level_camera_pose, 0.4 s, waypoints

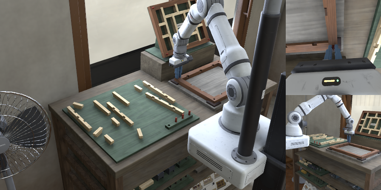R 213 934 1648, 1 100 1, -78 1 -63, 9. Camera 996, 1 54 84, 100 -1 0
R553734662501600501422501437009

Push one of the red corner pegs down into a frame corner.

R553734662501600501422502437000
